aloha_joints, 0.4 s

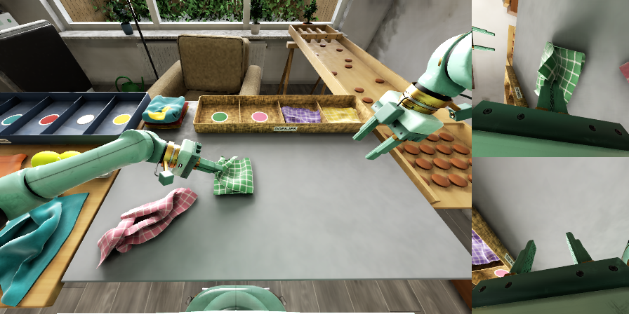R joints 98 70 -71 108 139 -117 -12, 494 -339 903, 0 18 -98, -100 0 0, 57. L joints 69 50 -69 113 120 -50 55, 478 53 814, 0 -86 -50, -5 50 -86, 3. Torso joints 180. Base. Head 0 52. Camera 216 0 1205, 62 0 -78, 0 -100 0
[1.199, 0.873, -1.208, 1.965, 2.096, -0.873, 0.967, 0.02, 1.718, 1.223, -1.239, 1.887, 2.421, -2.050, -0.202, 0.52, 0.180, 0.000, 0.000, 0.000, -0.002, 0.901]

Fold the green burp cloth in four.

[1.271, 0.864, -1.262, 1.983, 2.014, -0.918, 1.101, 0.16, 1.718, 1.222, -1.239, 1.887, 2.421, -2.051, -0.202, 0.52, 0.180, 0.000, 0.000, 0.000, -0.003, 0.900]
